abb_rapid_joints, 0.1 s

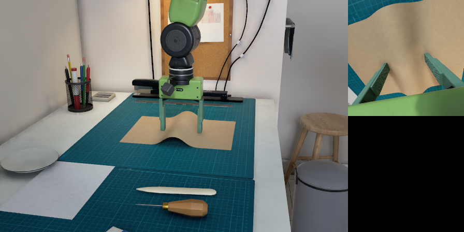R joints 4 51 116 0 13 85, 771 -53 14, 0 0 -100, 100 2 0, 91. Torso joints 659. Base. Camera 572 921 387, 21 -92 -32, -98 -22 -1
MoveAbsJ [4.3,50.5,116.1,-0.1,13.4,84.8], vmax, fine, tool0;
g_MoveTo 90.7;
Set_torso [658.8];
Set_base [0.0,0.0,0.0];

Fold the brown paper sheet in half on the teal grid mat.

MoveAbsJ [4.3,51.4,116.0,-0.1,12.6,84.8], vmax, fine, tool0;
g_MoveTo 80.7;
Set_torso [657.7];
Set_base [-0.1,0.2,0.0];
